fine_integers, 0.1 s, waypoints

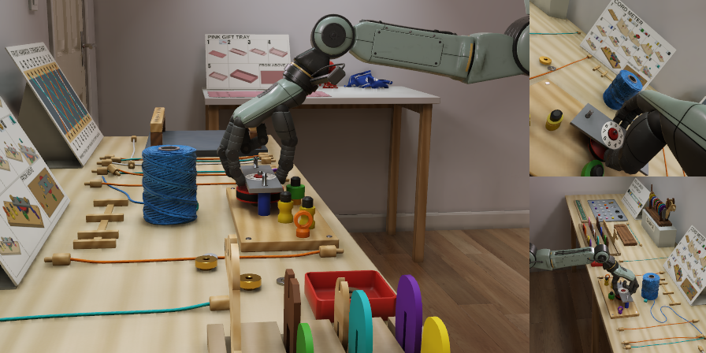R 611 58 67, 0 0 -100, 98 19 0, 49, tips 19 22 148, 30 90 150, 8 90 150, -13 51 67. Camera 514 1228 318, 7 -97 -21, -100 -8 1
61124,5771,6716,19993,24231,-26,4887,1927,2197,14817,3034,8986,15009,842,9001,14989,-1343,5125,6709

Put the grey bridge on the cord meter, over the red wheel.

61356,5753,6658,19840,24376,18,3514,2051,3751,14549,2990,8274,14888,815,8214,14794,-1341,5129,6701
